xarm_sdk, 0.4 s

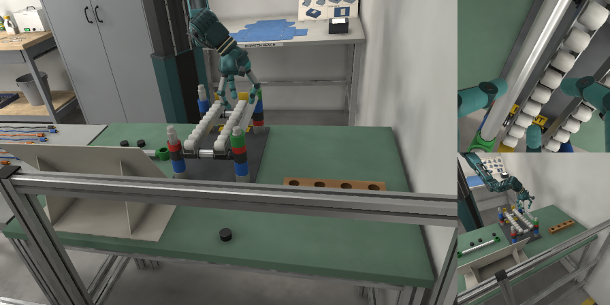R 546 -268 211, 1 0 -100, -87 -50 0, 66, tips 0 -41 152, 36 21 152, -36 21 153. Base. Camera 1270 -952 664, -64 55 -54, 70 71 -11
arm.set_servo_cartesian([545.8, -267.8, 210.8, -179.8, -0.3, -60.3])
arm.set_gripper_position(382)
arm.move_thumb(0.0, -41.2, 152.1)
arm.move_index(36.2, 20.9, 152.4)
arm.move_middle(-35.9, 20.7, 152.6)
base.move(0.0, 0.0, 0.0)

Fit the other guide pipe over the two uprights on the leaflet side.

arm.set_servo_cartesian([463.4, -328.5, 198.9, -180.0, -0.1, -81.2])
arm.set_gripper_position(380)
arm.move_thumb(0.0, -41.7, 152.3)
arm.move_index(35.8, 21.2, 152.4)
arm.move_middle(-36.5, 21.2, 152.7)
base.move(0.2, 0.0, 0.0)
